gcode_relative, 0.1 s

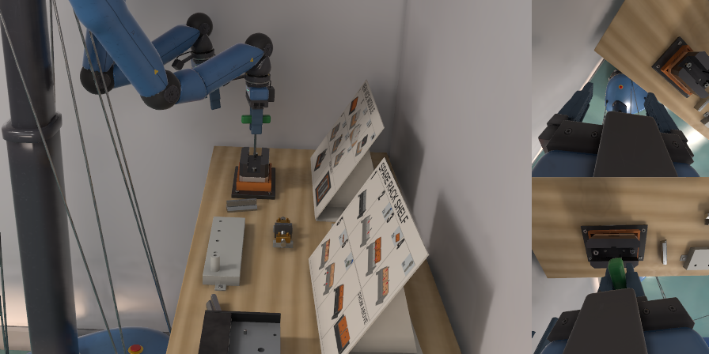R 443 145 1037, 0 0 -100, 18 -98 0, 22. L 295 334 1051, 11 6 -99, 47 -88 0, 94. Base. Camera 499 -1695 1700, -1 92 -40, 100 3 4

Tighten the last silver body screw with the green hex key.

T1 G91 G1 X-0.2 Y4.5 Z0.2 A0.0 B0.0 C11.8 S0.0
